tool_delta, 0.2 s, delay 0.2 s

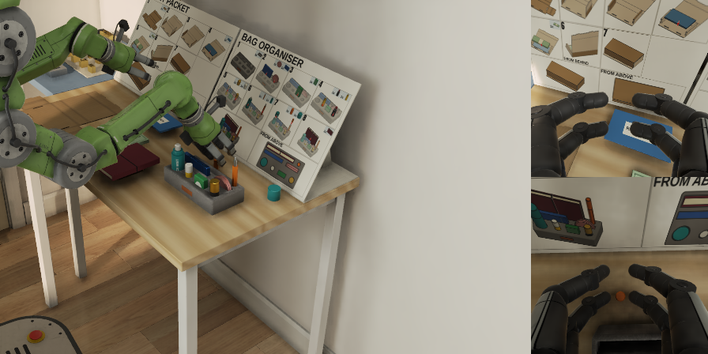R -65 839 1435, 41 84 37, 67 0 -75, 21, tips 18 -18 147, 18 19 147, -18 19 146, -18 -19 146. L -286 720 1657, 46 57 68, 83 0 -56, 24, tips 18 20 131, 18 -20 131, -18 -20 131, -18 20 131. Base. Camera 878, 3 53 85, 100 -6 0

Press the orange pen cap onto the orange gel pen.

R498501505500500500484t500509500i500492500m500493500r500508500 L500500500500500500501t500500500i500500500m500500500r500500500 B500500500
